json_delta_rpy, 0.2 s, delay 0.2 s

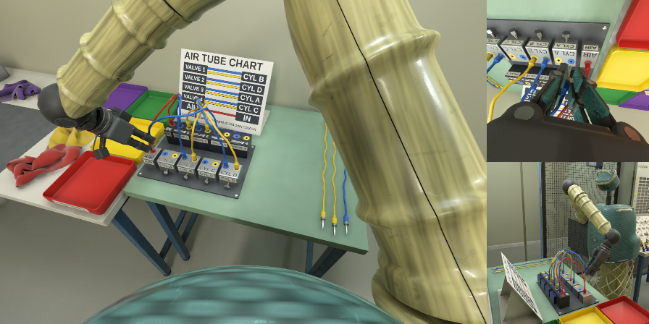R 602 305 985, 44 -26 -86, 50 87 0, 12. Camera 126 2 1449, 66 1 -76, 2 -100 0

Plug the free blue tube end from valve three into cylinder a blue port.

{"arm": {"position": {"x": 15.9, "y": -4.8, "z": -10.8}, "rotation": {"roll": -0.5, "pitch": -1.1, "yaw": 0.0}, "grip": 0.00}}
